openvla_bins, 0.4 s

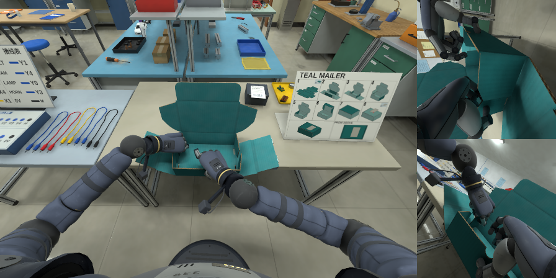R -26 98 591, -28 21 94, -47 -88 6, 36, tips 16 11 115, 15 80 113, 6 44 74, -10 40 66, -22 39 60. L -122 20 679, 4 -13 99, -100 -6 3, 0, tips 16 -36 106, 19 -50 108, 6 -45 63, -10 -43 56, -22 -42 51. Base. Head 2 50. Camera 586, 0 -64 -77

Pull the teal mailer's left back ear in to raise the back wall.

128 127 129 128 128 128 95 127 126 124 128 132 128 128 128 129 128 128 129 128 128 129 128 128 128 128 128 128 0 128 128 128 128 128 128 128 128 128 128 128 128 128 128 128 128 128 128 128 128
